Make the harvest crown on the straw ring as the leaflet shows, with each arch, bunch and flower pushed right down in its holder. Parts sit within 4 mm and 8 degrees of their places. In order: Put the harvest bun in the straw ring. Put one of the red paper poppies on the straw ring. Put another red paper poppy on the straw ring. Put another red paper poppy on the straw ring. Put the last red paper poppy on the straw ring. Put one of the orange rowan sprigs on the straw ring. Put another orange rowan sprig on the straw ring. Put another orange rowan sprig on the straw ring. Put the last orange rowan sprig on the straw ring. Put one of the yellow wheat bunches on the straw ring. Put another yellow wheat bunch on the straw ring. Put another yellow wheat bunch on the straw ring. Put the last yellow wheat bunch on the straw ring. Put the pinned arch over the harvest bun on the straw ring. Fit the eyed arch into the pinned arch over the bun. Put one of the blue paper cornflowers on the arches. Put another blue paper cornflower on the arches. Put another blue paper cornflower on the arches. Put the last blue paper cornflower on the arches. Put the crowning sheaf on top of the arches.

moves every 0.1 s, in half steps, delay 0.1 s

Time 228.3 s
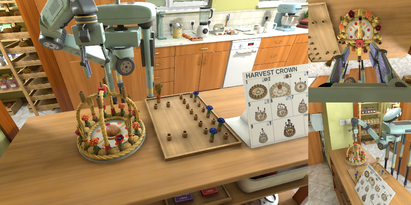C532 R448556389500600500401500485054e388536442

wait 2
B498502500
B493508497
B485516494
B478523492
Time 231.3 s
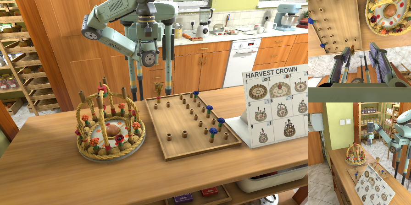C532 R493562428499600500401499490054e422534472

R586530534499496498500e534518441
R585536532499496498500e542522435
R580538532502494499500e547520439
R579540530502494499500e551514446
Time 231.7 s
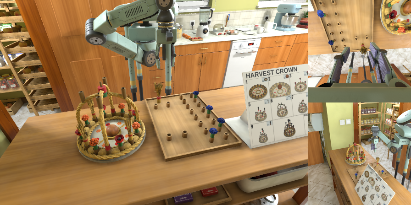C532 R512569436499600500401499486054e430537460

R576544528499496498500e554524444
R574548529499496498500
R574554529502494499500e556514457
R577556530e569532446
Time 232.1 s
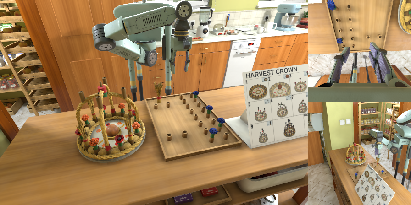C532 R529579442499600500402499482054e443541448

R575554526499496498500e567532451
R569556523499494498500
R558562519
R547574516501498497500e542526476
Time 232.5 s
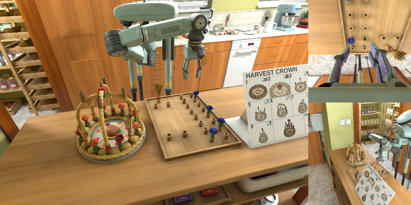C532 R546591449499600500402499478054e458545438

R525578509501498497500e526558468
R510580506e512568471
R502570504
R501556502
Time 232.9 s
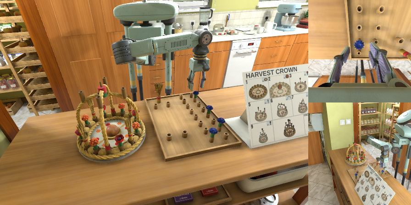C532 R553609451499600501403500477054e465555432

R501542502
R499532503
R498518501
hold
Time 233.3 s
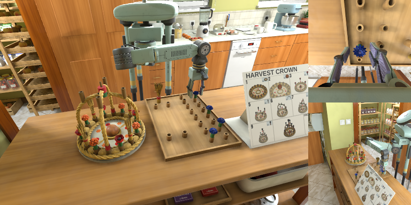C532 R553619452500600501403500477054e465560431

hold
R500500500
R500500500500500500494
R501500493
R502498487
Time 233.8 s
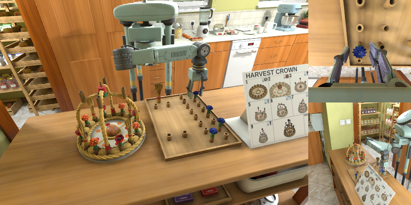C532 R553620452500600501403500477054e465560431

hold
hold
hold
hold
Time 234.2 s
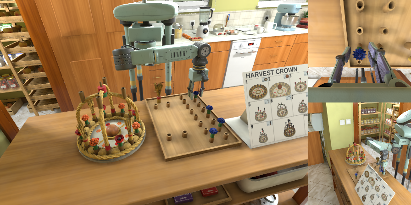C532 R553619450500600501403500477048e465560431

hold
R502502499
R502502499500500500480
hold
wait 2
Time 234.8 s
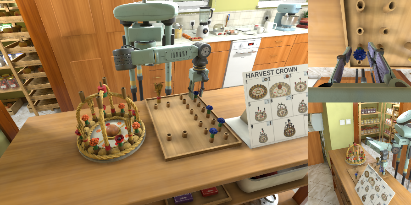C532 R553620450500600501403500477041e465560431

hold
hold
hold
R500500500500500500496
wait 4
R501492502
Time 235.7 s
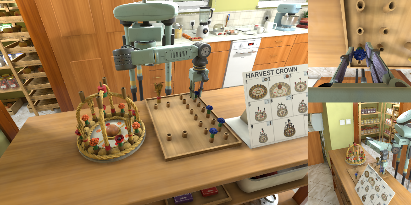C532 R553620450500600501403500477031e465560431

R499486503
R498482501
R500480500
R500476500
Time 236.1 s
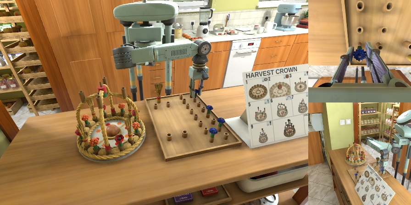C532 R553616450500600500403500477031e465559431

R501472502
R502470499e505492502
R503466496
R500460496
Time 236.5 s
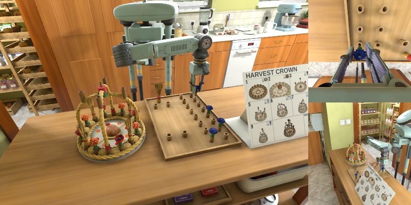C532 R553610450500600501403500477031e465557432

R494450492
R479446482
R465444469
R454446456
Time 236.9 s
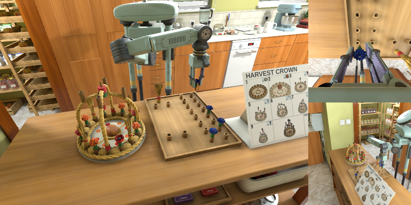C532 R550599447500600500403500477031e463553433

R446450449e456500514
R441450443
R440450441
R442450442
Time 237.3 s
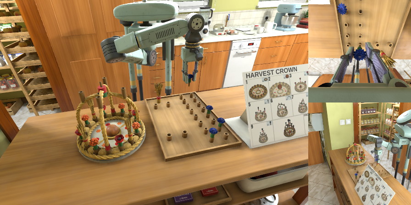C532 R538587436501600501403501477031e453552437

R445448439
R443452440e468470530
R441456440
R440458441
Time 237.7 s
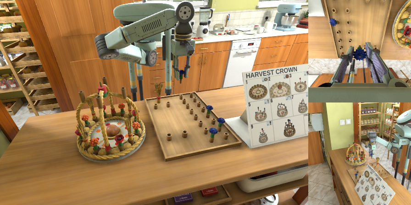C532 R525576422500600501403500477031e445549442

R437464441
R434468440e480490517
R432466439e479470529
R432470439
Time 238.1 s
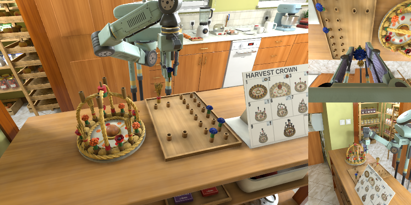C532 R511568409500600501403501477031e440547446

R434476440
R433482438e495490512
R431484437e497482515
R428484436e501482511
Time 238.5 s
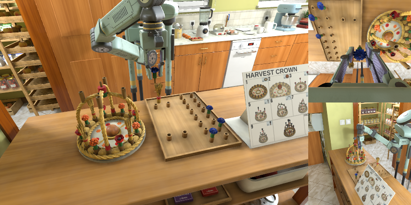C532 R496563395500600501403501477031e437543450

R428486436e506482508
R428488441
R425488444e513484502
R424488450
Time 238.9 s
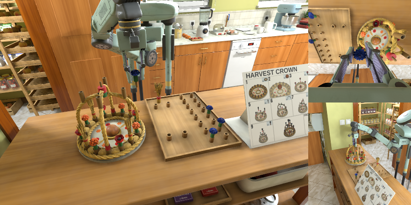C532 R479559382501600502403501477031e439540451

R420490456e514486501
R420496463
R429498472
R438502476e508496498
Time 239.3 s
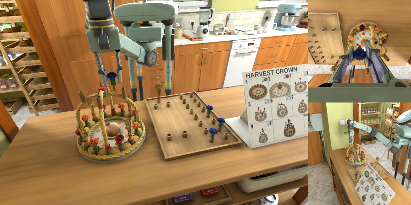C532 R462557373501600501403501477031e442537451

R449502480
R465504485
R477510490
R490510494
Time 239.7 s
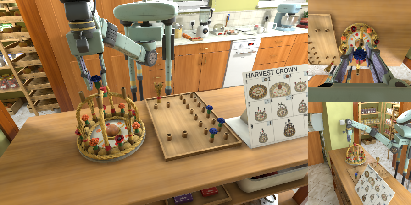C532 R451558370500600501403500477031e444538449

R496504497
hold
hold
R502506499
R504512498
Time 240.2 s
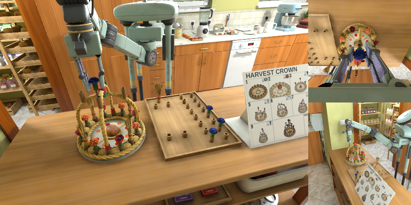C532 R451559369500600501403500477031e443538449

R502518499
R500522500
R500520500
R501516497
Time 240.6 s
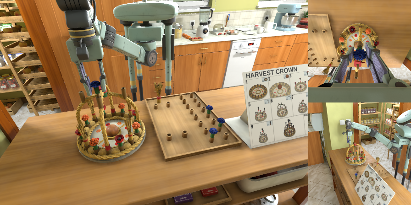C532 R451563369500600501403500477031e441540450

R501512497
R500510500
R498508501
R500506500
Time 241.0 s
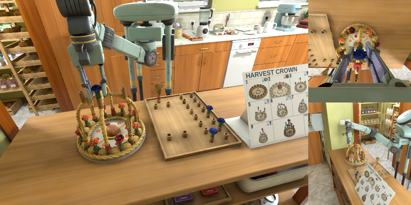C532 R451566369500600501403500477031e439541450

R500504500
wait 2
R500506500
R500508500
R499510498500500500500
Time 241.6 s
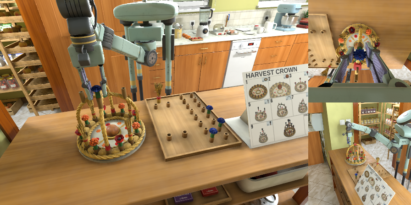C532 R451566369500600500403500477031e439541450

hold
hold
R500504500
R500500500500500500523
R500498500
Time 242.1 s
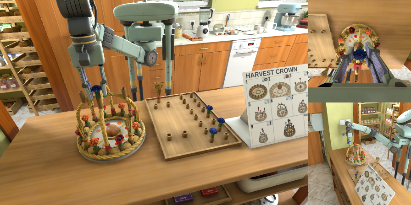C532 R451566369500600500403500477031e439541450

hold
hold
hold
hold
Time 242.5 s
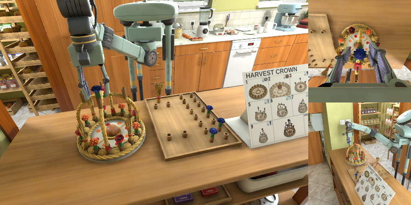C532 R451566369500600500403500477054e439541451

hold
hold
R500482500
R500462504
R499454519
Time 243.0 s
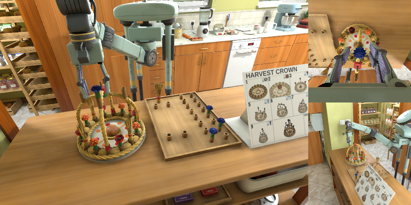C532 R451563369500600500403500477054e440540450

R494456535
R493472560e460472553
R503488578
R535498570
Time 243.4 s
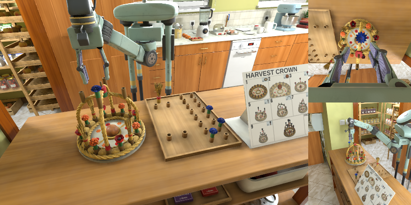C532 R450555379499600500403499477054e437535456

R571502549e479496520
R588506530
R590506525
R591508527e511502487
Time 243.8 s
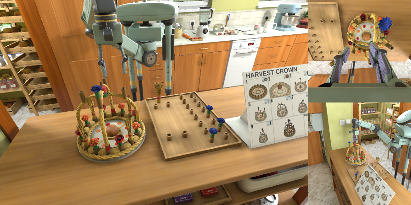C532 R465556389499600499403499477054e431533464

R595512529
R592518528
R592520528e517506477
R588524526e516526462
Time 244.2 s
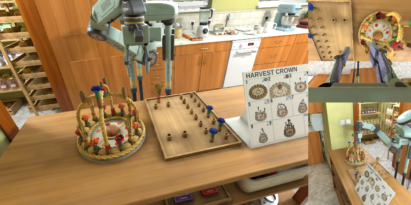C532 R485559395499600500403499477054e434532462

R585528520
R586530518
R590532520e532510467
R588530521e535528454
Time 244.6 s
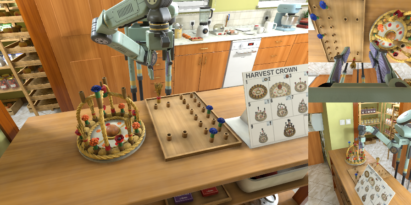C532 R505565400499600500403499477054e439535455

R585532520
R582538522
R583540524
R584544521e545514469
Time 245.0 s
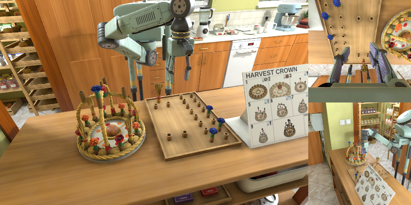C532 R524573405499600500403499477054e447539447

R583546520
R580550519
R577550521e550538462
R577550521
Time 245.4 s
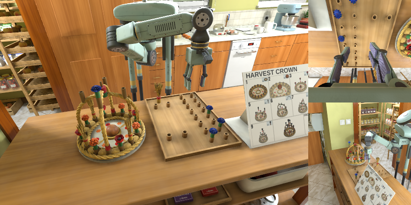C532 R542584409499600500403499477054e458541440

R576552519
R570562517e549530477
R559576514499500498503
R537582505
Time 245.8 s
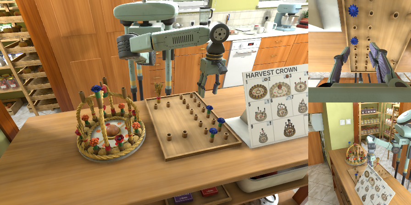C532 R558597414499600500403499477054e470549434

R519578501
R506568499502500499495
R502558499
R499546498499500498500
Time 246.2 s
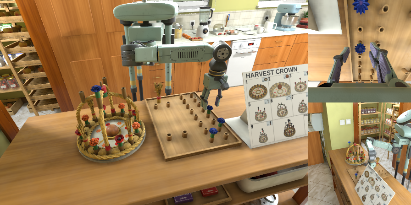C532 R562613414499600501403499477054e474557430

R499534498
R500518500
hold
R500500500
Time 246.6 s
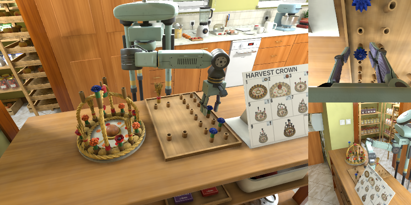C532 R562620414500600500403500477053e473560429

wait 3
R497500499
R496500500500500500476
hold
hold
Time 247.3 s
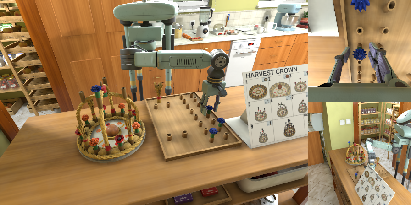C532 R561620414500600500403500477049e472560429

hold
hold
hold
hold
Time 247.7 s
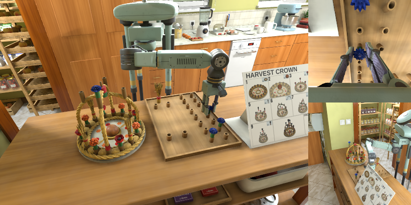C532 R561619414500600500403500477031e472560429

R500500500500500500497
R500500500500500500497
R500500500500500500497
R500500500500500500497
R500500500500500500497
R500500500500500500497
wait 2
R500494500
R500486500
R499482503
R499480503
R500476500
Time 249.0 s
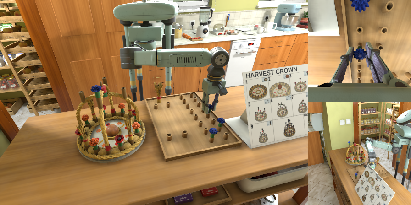C532 R561617414500600500403500477031e472559430

R499472498
R500470500
R500466500
R499458498
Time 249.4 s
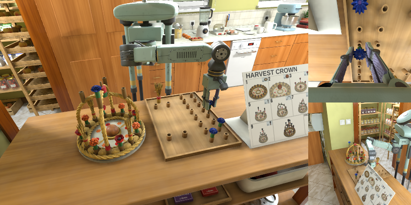C532 R561611414500600500403500477031e472556431

R495450498
R478442498
R460438494
R443440494
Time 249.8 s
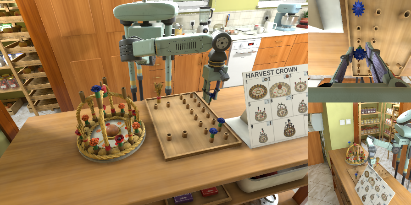C532 R559600414500600500403500477031e471551433

R428442493
R424442493
R422444494
R425446495e451490523
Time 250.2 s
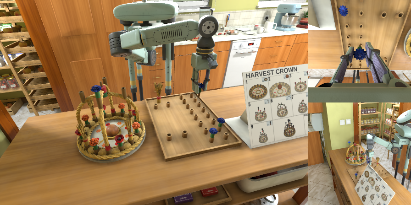C532 R544587412501600500403501477031e460546437

R422448494
R420454495
R415456493
R412462492
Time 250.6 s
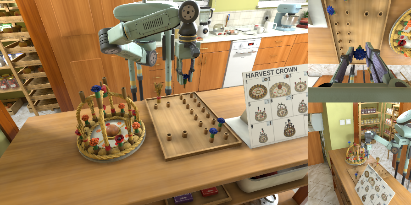C532 R527575411501600500403501477031e448544444

R411466490
R410470489
R408470488
R410472489501500502500
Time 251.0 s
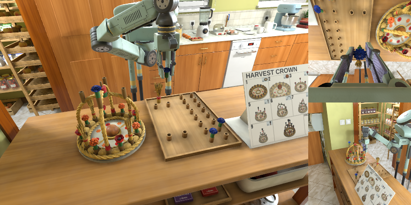C532 R507567409501600500403501477031e436543451

R411474490
R416474490e468484542
R417474489e473472548
R412474488e476472549
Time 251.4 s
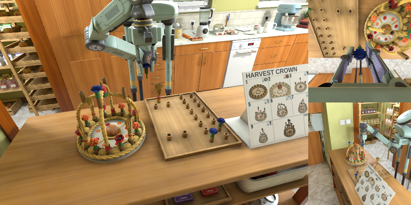C532 R487561406500600500403501477031e427542459

R408480485e479478545
R407484482e482482539
R407490479e486486530
R410496475e490492523
